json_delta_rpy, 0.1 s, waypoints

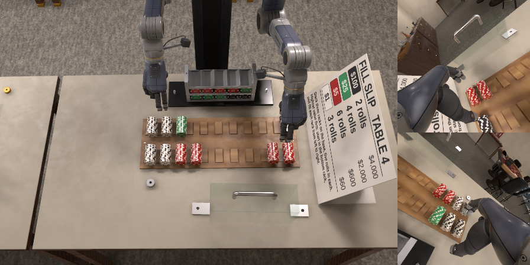R 374 -167 164, 0 1 -100, 100 1 0, 82, tips 15 -2 124, 24 96 125, 6 95 125, -10 40 66, -21 39 59. L 492 228 167, 0 0 -100, -100 -1 0, 82, tips 15 2 125, 24 -95 125, 7 -95 125, -10 -40 66, -21 -39 60. Base. Camera 1061 -5 1303, -43 -3 -90, -1 100 -3

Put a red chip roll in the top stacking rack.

{"right": {"position": {"x": 24.1, "y": -26.6, "z": -15.1}, "rotation": {"roll": -0.4, "pitch": -0.3, "yaw": -0.1}, "grip": 0.86, "thumb": {"thumb_x": 0.1, "thumb_y": -0.2, "thumb_z": 0.0}, "index": {"index_x": 0.0, "index_y": 0.1, "index_z": -0.4}, "middle": {"middle_x": 0.4, "middle_y": 0.3, "middle_z": 0.0}, "ring": {"ring_x": -0.5, "ring_y": 0.0, "ring_z": 0.2}, "little": {"little_x": -0.2, "little_y": 0.0, "little_z": 0.8}}, "left": {"position": {"x": 20.7, "y": -8.8, "z": -23.9}, "rotation": {"roll": 0.2, "pitch": -0.1, "yaw": -0.4}, "grip": 0.86, "thumb": {"thumb_x": -0.2, "thumb_y": -0.1, "thumb_z": 0.0}, "index": {"index_x": 0.0, "index_y": -0.2, "index_z": 0.0}, "middle": {"middle_x": -0.1, "middle_y": -0.9, "middle_z": -0.1}, "ring": {"ring_x": 0.0, "ring_y": -0.1, "ring_z": -0.5}, "little": {"little_x": 0.1, "little_y": -0.4, "little_z": -0.6}}, "base": {"forward": 0.1, "left": 0.0, "turn_left": 0.0}}
